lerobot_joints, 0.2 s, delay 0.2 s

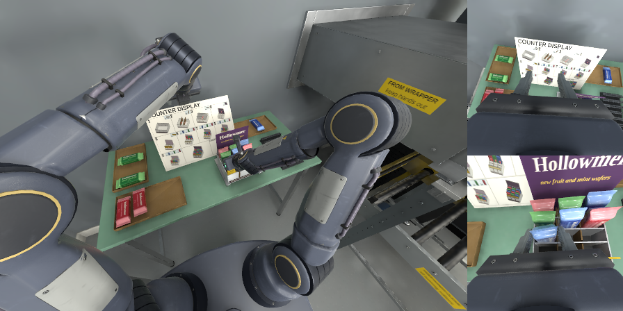R joints -12 22 -2 127 -133 17 122, 499 -131 975, 69 16 -71, 20 -98 -2, 52. L joints -52 30 -16 68 -44 68 55, 564 22 1268, 69 16 -71, 21 -98 -2, 52. Torso joints 522. Base. Camera 48 -22 1534, 63 -18 -75, -27 -96 0
{"right_j1.pos": -12.1, "right_j2.pos": 22.5, "right_j3.pos": -1.6, "right_j4.pos": 126.8, "right_j5.pos": -133.5, "right_j6.pos": 16.9, "right_j7.pos": 121.6, "right_grip.pos": 48, "left_j1.pos": -52.3, "left_j2.pos": 29.7, "left_j3.pos": -15.8, "left_j4.pos": 67.8, "left_j5.pos": -44.4, "left_j6.pos": 67.9, "left_j7.pos": 54.7, "left_grip.pos": 47, "t1.pos": 522.2, "forward.pos": 0.0, "left.pos": 0.0, "turn_left.pos": 0.0}

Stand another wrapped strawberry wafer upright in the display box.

{"right_j1.pos": -27.4, "right_j2.pos": 17.7, "right_j3.pos": -16.6, "right_j4.pos": 125.0, "right_j5.pos": -111.8, "right_j6.pos": 10.4, "right_j7.pos": 102.7, "right_grip.pos": 47, "left_j1.pos": -52.3, "left_j2.pos": 29.7, "left_j3.pos": -15.8, "left_j4.pos": 67.9, "left_j5.pos": -44.4, "left_j6.pos": 67.9, "left_j7.pos": 54.7, "left_grip.pos": 47, "t1.pos": 522.6, "forward.pos": 0.0, "left.pos": 0.0, "turn_left.pos": 0.0}
